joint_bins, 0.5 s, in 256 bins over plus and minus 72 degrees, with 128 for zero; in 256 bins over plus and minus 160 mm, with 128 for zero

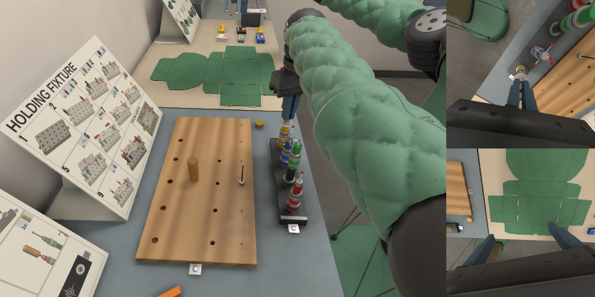R joints 53 90 -25 115 -78 115 -152, 528 -612 274, 0 0 -100, 0 -100 0, 110. L joints 100 11 -90 117 99 -87 -154, 504 -187 115, 0 0 -100, 99 17 0, 7. Torso joints 581. Base. Camera 798 336 516, -17 -72 -67, -98 22 1

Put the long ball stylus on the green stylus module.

128 128 128 128 128 128 128 255 129 128 129 128 129 127 128 60 128 128 128 128
